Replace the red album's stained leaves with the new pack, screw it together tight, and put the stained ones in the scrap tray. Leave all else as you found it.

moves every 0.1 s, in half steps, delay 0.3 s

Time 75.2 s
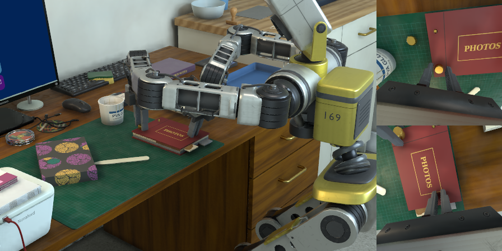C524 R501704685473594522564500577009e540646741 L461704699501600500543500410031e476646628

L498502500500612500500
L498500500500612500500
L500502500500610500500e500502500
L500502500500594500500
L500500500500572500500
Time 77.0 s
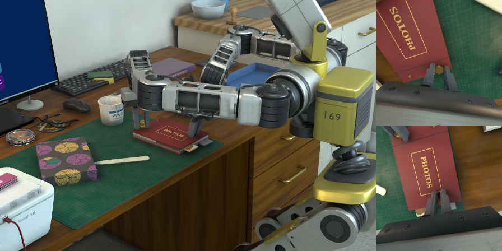C524 R501704685473594522564500577009e540646741 L461704699500600500405500468021e476647628

L500500500500390500500
L500500500500388500500e500494502
L500500500500386500500
L500500500500386500500
L500500500500388500500e500496502
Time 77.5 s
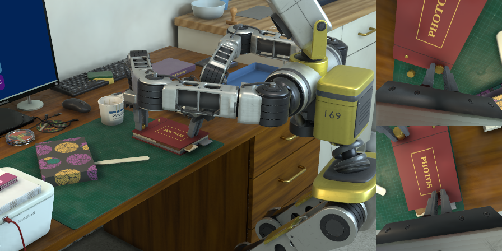C524 R501704685473594522564500577009e540646741 L461704699500600500455500411021e476647628

L500500500500388500500
L500500500500388500500
L498500500500388500500e500494502
L498500500500386500500
L498500500500386500500
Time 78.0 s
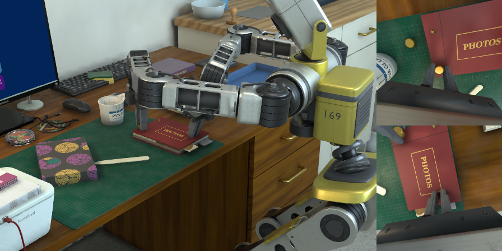C524 R501704685473594522564500577009e540646741 L461704699500600500555500416021e476646628

L498500500500388500500e502492500
L498500500500388500500
L498500500500386500500
L500500500500386500500e500494500
L500500500500388500500
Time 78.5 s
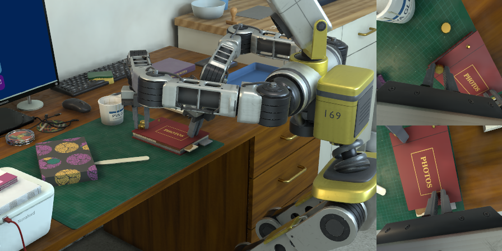C524 R501704685473594522564500577009e540646741 L461704699500600500600500506021e477644628

L500500500500388500500
L500498500500388500500e500492502
L500498500500388500500
L500498500500388500500
L500498500500386500500e502490502
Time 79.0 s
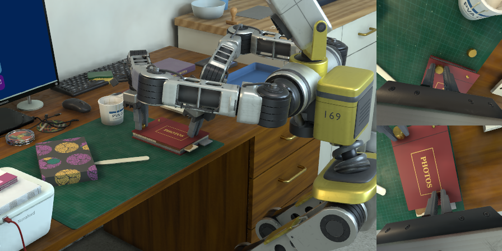C524 R501704685473594522564500577009e540646741 L461704699500600500545500589021e477643628

L500498500500386500500
L500498500500388500500
L500498500500388500500e500490502
L500498500500390500500
L500500500500406500500
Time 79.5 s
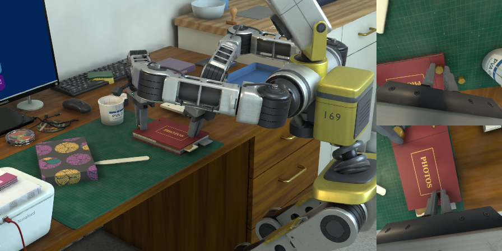C524 R501704685473594522564500577009e540646741 L461703699500600500445500584021e477641629

L500500500500428500515
L500500500500458500510
L500500500
hold
hold
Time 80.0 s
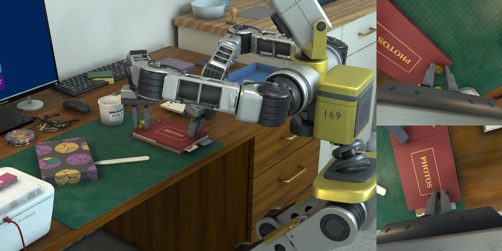C524 R501704685473594522564500577009e540646741 L461703699500600500400500510032e477640629

hold
L500500500500528500500e502496500
L498500500500558500500
L498500500500584500500
L500502498500600500500e498504498
L500502500500608500500
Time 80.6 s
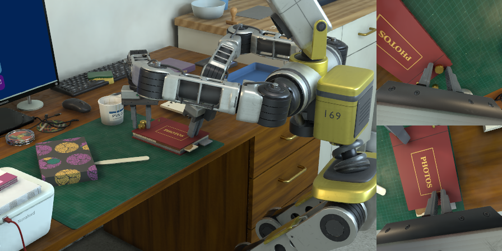C524 R501704685473594522564500577009e540646741 L461703699500600500401500511031e477640629

L500502500500610500500
L498502500500610500500
L500500500500612500500e500502500
L500500500500612500500
L500498500500610500500
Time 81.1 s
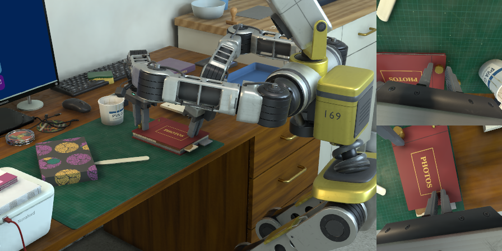C524 R501704685473594522564500577009e540646741 L461703699500600500447500585031e477642628

L500500498500610500500
L500500500500610500500e500502500
L500502500500610500500
L500500502500612500500
L500500500500612500500e500502502
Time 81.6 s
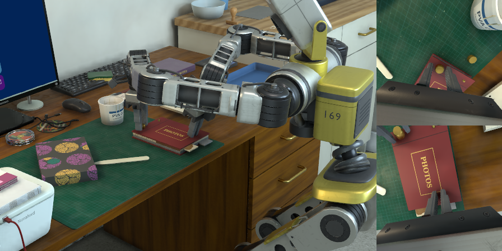C524 R501704685473594522564500577009e540646741 L461703698500600501545499589031e477644628

L500500500500610502500
L500502500500610502500
L500502500500610500500e500502500
L500502502500612500500
L500500502500612500500
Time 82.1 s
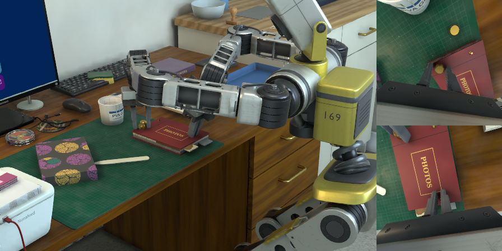C524 R501704685473594522564500577009e540646741 L461703699500600500600500507031e477644628

L500502500500610500500
L498500500500610500500e500500500
L498500500500610500500
L500500500500610500500
L500502500500612500500e500502500
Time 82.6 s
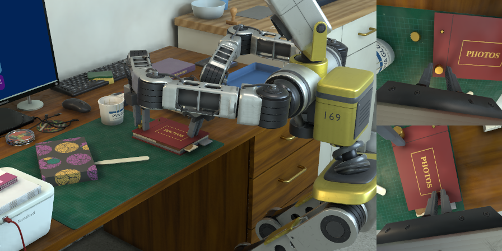C524 R501704685473594522564500577009e540646741 L462703699500600500558500418031e476646628

L498500500500612502500
L498500500500610502500
L500500500500608500500e500502498
L500500500500592498500
L498500500500572500500
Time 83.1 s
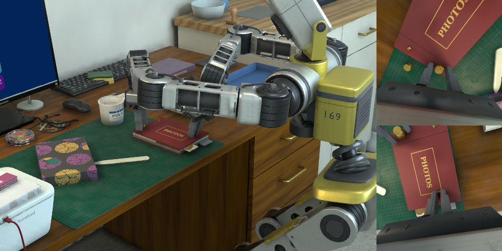C524 R501704685473594522564500577009e540646741 L461703699500600500460500409031e476646628

L500502500500540500500
L500500500500514500500
hold
L498500500500500500469
hold
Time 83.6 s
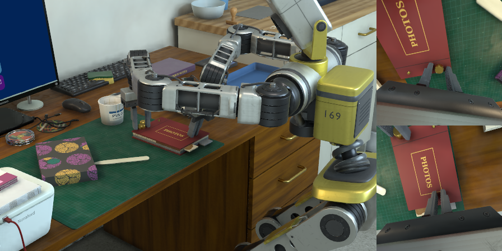C524 R501704685473594522564500577009e540646741 L461703699500600500409500459031e476647628

hold
hold
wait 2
L500500500500472500500
L500500500500442500500e500494502
L500500500500416500500
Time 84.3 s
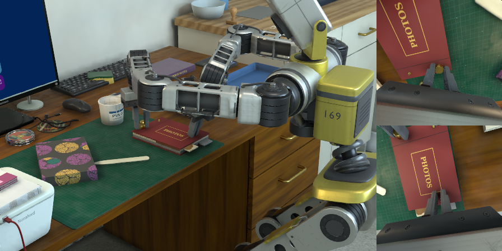C524 R501704685473594522564500577009e540646741 L461703699500600500408500460021e476647628

L500500500500398500500
L500500500500390500500e500496500
L500500500500390500500
L500500500500390500500
L500500500500390500500e500494502
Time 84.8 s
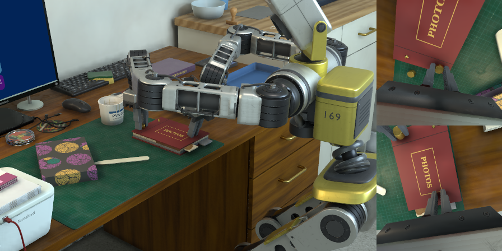C524 R501704685473594522564500577009e540646741 L461703699500600500454500411021e476647628

L500500500500390500500
L500500500500388500500
L500500500500388500500e500494502
L500500500500390500500
L500500500500390500500
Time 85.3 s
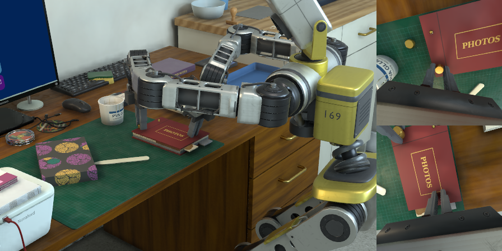C524 R501704685473594522564500577009e540646741 L461703699500600500552500414021e476645628

L500500500500388500500e500494502
L500500500500388500500
L500500500500390500500
L500500500500390500500e500494502
L500498500500390500500
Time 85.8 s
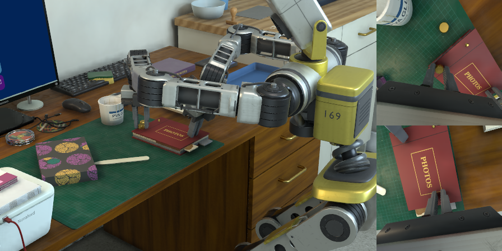C524 R501704685473594522564500577009e540646741 L461703699500600500600500501021e477644628

L500500500500388500500
L500500500500388500500e502492500
L500500500500390500500
L500500500500390500500
L500500500500388500500e500492502
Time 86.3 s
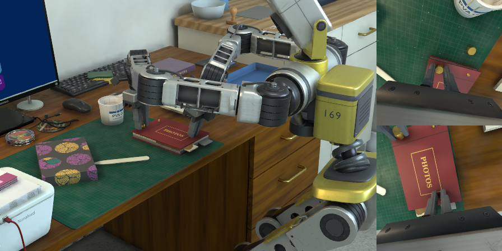C524 R501704685473594522564500577009e540646741 L461703699500600500551500586021e477644628

L500500500500388500500
L500500500500390500500
L500500500500390500500e502492500
L498500500500390500500
L498498500500392500500
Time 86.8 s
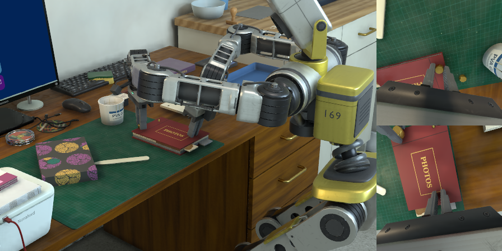C524 R501704685473594522564500577009e540646741 L461703699500600500453500588021e477641629

L500500500500406500500
L500498500500428500500e502490500
L498494500500460500500
L498488502
L500486500
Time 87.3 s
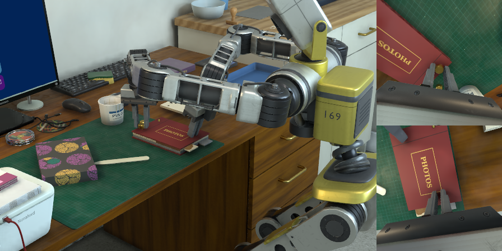C524 R501704685473594522564500577009e540646741 L461703699500600500401500514021e477640629

L502488500
L500494500
L500498500
hold
hold
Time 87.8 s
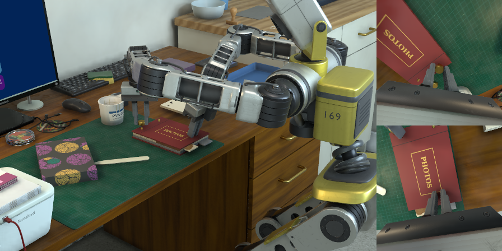C524 R501704685473594522564500577009e540646741 L461700699500600500400500503021e477638629

hold
L495500505500520500500
L491500509500544500500
L488500514500568500500
L486500518500586500500e505506522
L483500521500594500500
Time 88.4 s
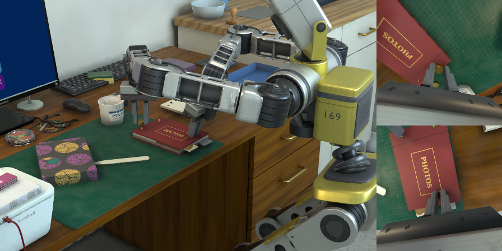C524 R501704685473594522564500577009e540646741 L461700699500600500401500514021e478638629

L483498523500596500500
L483498523500596500500
L483498523502596500500e510506527
L485500520500596500500
L485500520500594502500
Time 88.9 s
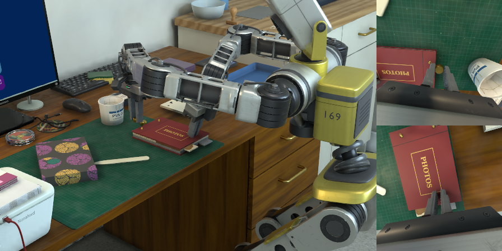C524 R501704685473594522564500577009e540646741 L457700704500600500441500581021e479641635

L487504520500584500500
L488514516500568500500
L495534509500544500500e504514514
L500550502500520500500
L500544500
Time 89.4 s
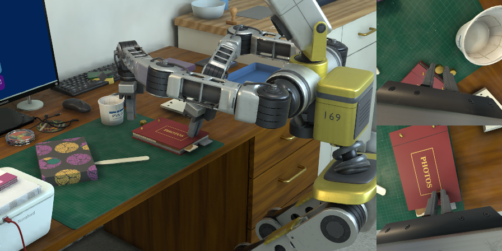C524 R501704685473594522564500577009e540646741 L453700710500600500520500598021e482644643

L500532500500502500515
L500514500
hold
hold
hold
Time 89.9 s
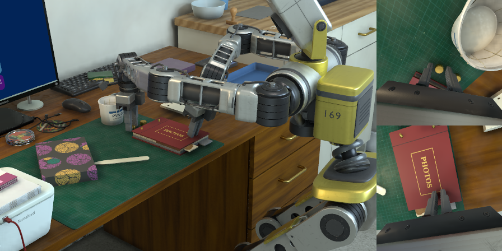C524 R501704685473594522564500577009e540646741 L453710710501600500534500594036e482648645

hold
R500490502 L498486500
R501474504498502498500 L498468498
R498470518495502495500 L499452496500496500500
R495480537490500489500 L501446490500490500500
R489492564485500482500 L496462470500474500500
R485498583481500476500 L491482447500454500500e480480442
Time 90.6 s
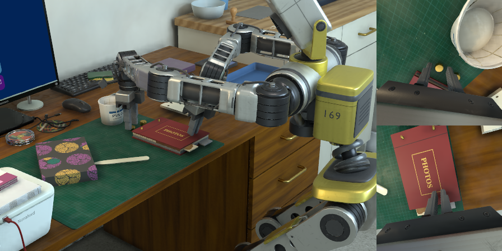C524 R501701686474594522564500577009e540644741 L452707710500600500534500594036e482647645

R484502589478500475500 L486496425500432500500
R487502583479500477500 L488498415500420500500
R492500562485500482500 L493498416500436500500
R497500537492500489500 L500500427500464498500
R498500516 L517502445500508498500e494492440
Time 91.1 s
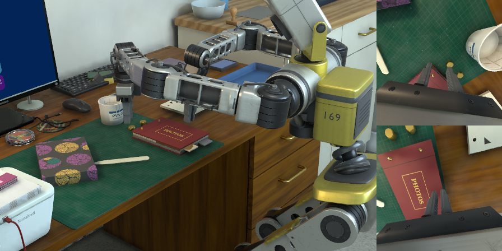C524 R498699703491599508565500576009e549647755 L451699700500600500501500600036e478642633

R499500506500500498500 L533502461500546500474
R500500502500500500500 L545502474500574500500
L550504479498586498500
R500500500 L548502481498590500500e502500473
L546502480500584500500
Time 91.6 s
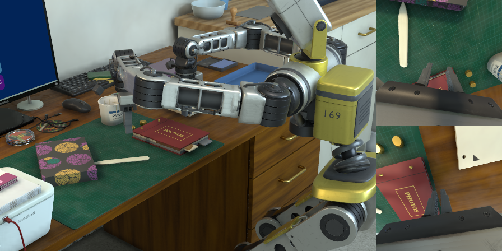C524 R497699712500600500564500576009e552648758 L454698682500600501487499599022e475640613

L534500483500564498500
L521498491500540498500
L510502497500520500500
L504502497
hold
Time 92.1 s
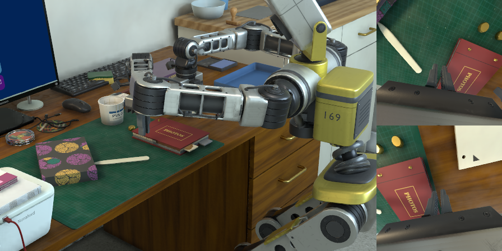C524 R497699712500600500564500576009e552649759 L465699677500600500557500582010e476641606

hold
hold
R500510498 L501510504
R500522498 L503522506
R498530498 L503530506
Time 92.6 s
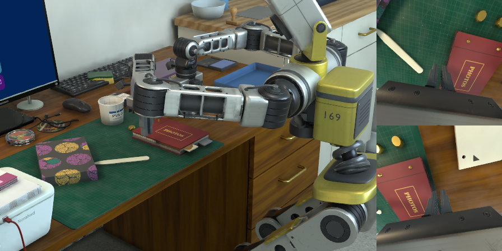C524 R497699712500600500564500576009e552649759 L467699677500600500564500576010e476641605

R496530499500498500500 L505532505500498500500
R495522497 L505522505
R495510493 L505510507
R493504493 L505502509e499494510
R493502493 L505502507
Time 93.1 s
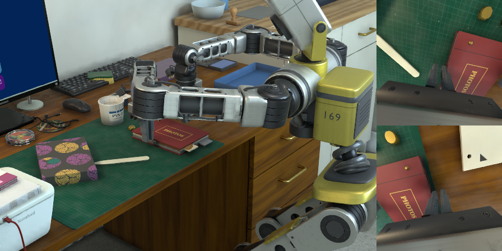C524 R496705712500600500564500577009e551651758 L468705678500600500564500577010e475644606

hold
hold
R497492496 L505490505
R497482496 L505482505
R497474494 L505474503
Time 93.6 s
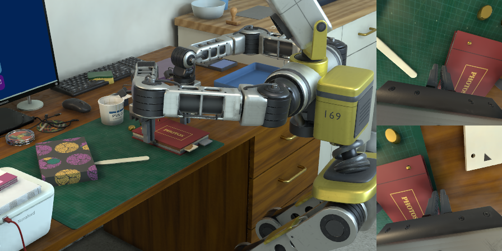C524 R495706711501600501564499577008e550652757 L468706679499600500563501577009e475643608

R497476494 L503476504
R497484494 L503484504
hold
hold
hold
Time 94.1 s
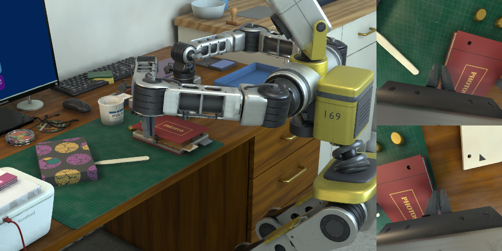C524 R495702711501600501564499577008e550650757 L468701679499600500563501577009e475642607

R513496504 L518498514
R530496516 L536498525
R553498531 L560498540
R570498543 L578500552e501492552
R582498551 L589498560
R584496553 L591496562
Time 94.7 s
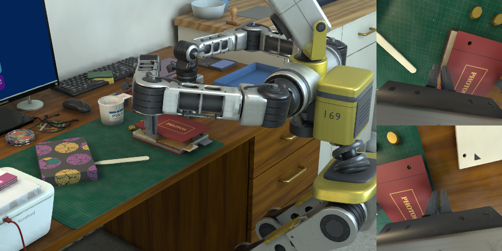C524 R499701713501600501564499577008e553649760 L471701681499600500563501577009e475641609

R584496551 L591498560
R584496551 L591498558e516492574
R584496551 L589498560
R581498549 L585500561
R566508541 L569508549
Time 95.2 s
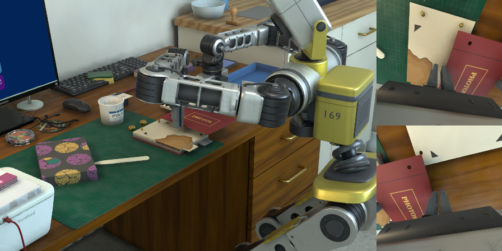C524 R520701727500600501564499577008e573650775 L492701695499600499563501577009e476640625

R548522530 L551520535502500498500
R526540515498500500500 L531538520
R509552505 L516550510
R500542498 L507542505
R498526498 L505526503e500508502
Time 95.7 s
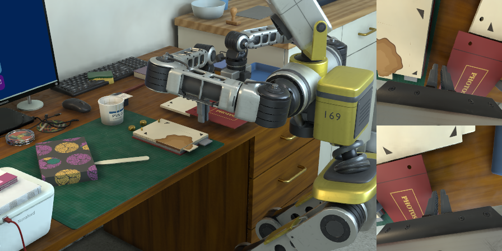C524 R538703740500600501564499577008e596652782 L511703708500600499564501577009e482640643

hold
L502504502
R500502500 L500504500
R505502503 L497504496
R507502507 L495504493
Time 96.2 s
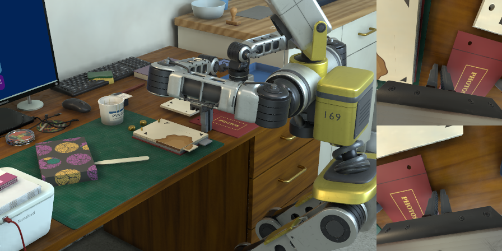C524 R540711741500600500564499577008e598655782 L512711709500600499563501577009e482644645

R507502509 L493504491
L493504491
R503502504
hold
hold
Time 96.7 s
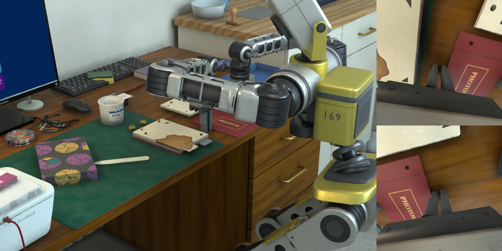C524 R541711742500600500564500577009e600655782 L512711708500600500564500577009e481644643

L497484496
R502500502 L497462496498502500500
R502486502 L496440499500508500500
R500466498 L488434498500520500500
R495446493e490470501 L469450492500546500500
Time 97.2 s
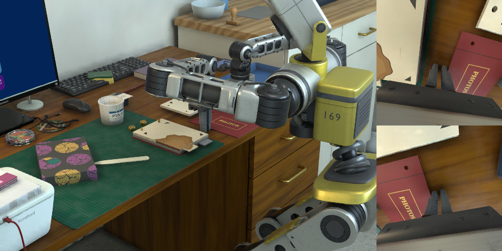C524 R541711742500600500564500577009e601655782 L511709707500600500564500577010e481643642

R492440485 L452472488500572500500
R478456461 L441484484500590500500e487500467
R463480434500500500540 L435488485500598500500
R450494418500500500540 L433492483500602500500
R445500411500500500536 L435494481500602500500
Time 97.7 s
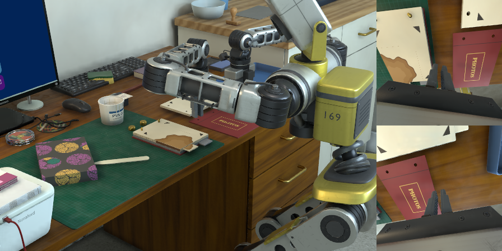C524 R540700739500600500564500577009e599650782 L504697705500600500589500545010e480639638

R443504405 L435492481500602500500e492502471
R443506405 L435492481500602502500
R445504407 L435492481500602502500
R445500409 L434492479500602500500
R445500407 L434492479500602500500
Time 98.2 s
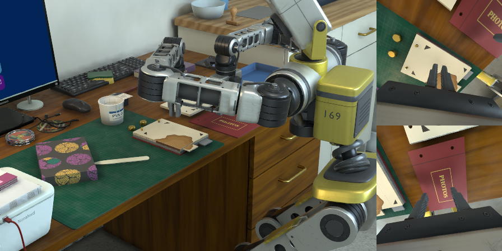C524 R526699716500600500564499577056e573649775 L486694700501600500589499455010e477640629

R447500404 L434492479500602500500e497500480
R448502404 L434492479500602502500
R449506406 L435492481502602502500
R451508410 L437492482500600500500
R455506419 L441492482500594500500e500498498
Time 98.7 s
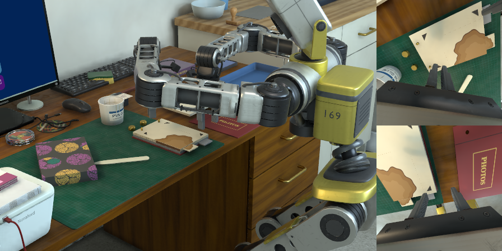C524 R512699691500600500564499577056e549649755 L468692694501600500516499401010e476642623

R466502440 L456496486500572500500
R477500463 L469498492500546502500
R488498484 L484498498500524502500
hold
hold
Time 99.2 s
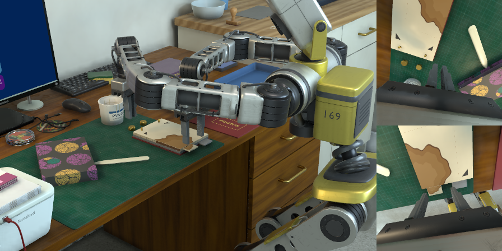C524 R501701670501600501564499577056e537649733 L454690689501600500441500419010e476642621

R500500500
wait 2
R500508500
R498516498
R498524498
R498528500
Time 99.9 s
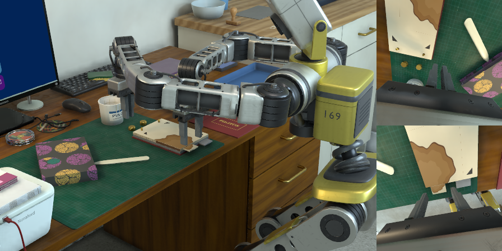C524 R500701668500600500564500577056e536649731 L452690689500600500436500423010e476643622

R500526502
R500518500
R500510500
hold
hold
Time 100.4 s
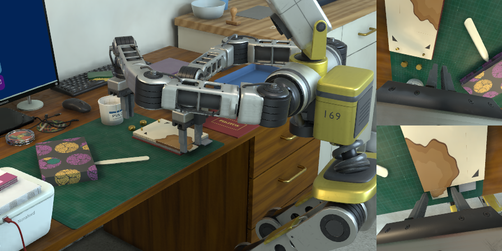C524 R500707668500600500564500577056e536652731 L452690689500600500436500423010e476643622

R500500500500500500460
R500500500500500500460
R500500500500500500460
R500500500500500500490
R500500500500500500490
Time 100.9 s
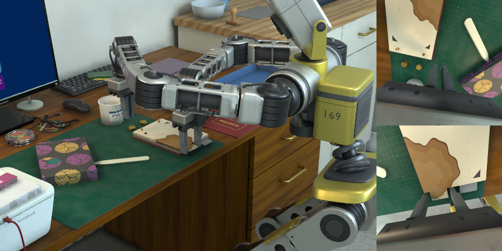C524 R500708668500600500564500577039e536652731 L452690689500600500436500423010e476643622

R500500500500500500490
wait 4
R500492500
R500484498
R498474500500500500500
R500470500
R502474502
R502480500
hold
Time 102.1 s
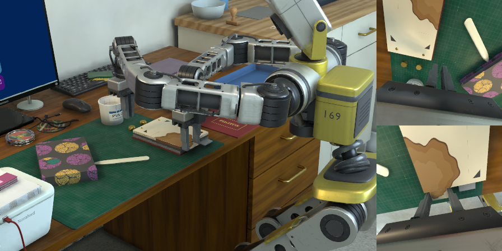C524 R500705668500600499564500577039e536651731 L452690689500600500436500423010e476643622

R500496500
hold
hold
hold
R503498510502504502500
R507496525502510502500
